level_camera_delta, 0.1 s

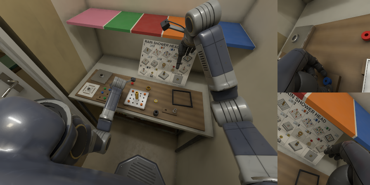R 201 317 445, 0 100 0, 39 0 92, 96, tips 15 -12 123, 21 106 124, 4 106 125, -13 107 122, -28 104 102. L -151 651 507, -1 100 0, 45 0 -89, 8, tips 15 -31 125, 16 -66 125, 6 -43 74, -10 -40 66, -21 -39 59. Camera 689, 0 80 61, 100 0 0

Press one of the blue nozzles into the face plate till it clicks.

R500500500 L500500500500500500494t500495500i500504500m500500500r500500500l500500500
